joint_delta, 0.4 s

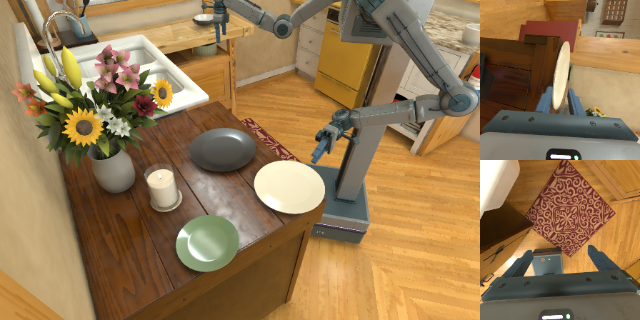R joints 48 0 67 0 -115 0, 724 -241 1084, 0 0 -100, 0 -100 0, 110. L joints -54 18 120 -72 -69 22, 176 495 950, 44 86 -25, 10 23 97, 30. Torso joints 916. Camera 277 1290 1646, 16 -71 -68, -98 -22 -1

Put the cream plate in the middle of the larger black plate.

R499500502500499500500 L509483446432541543500
